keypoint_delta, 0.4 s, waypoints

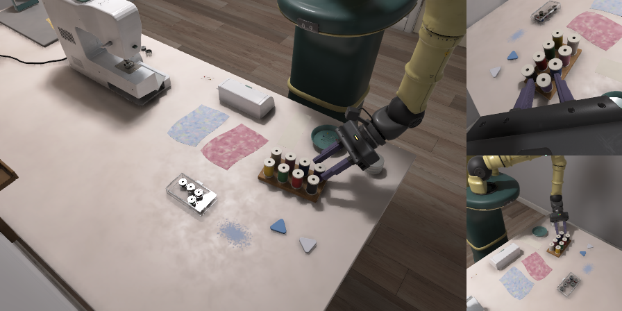R 191 706 572, -77 61 -19, -24 0 97, 39. Camera 1514, -3 75 66, 100 4 0

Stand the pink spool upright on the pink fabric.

R494471501500502503502502504
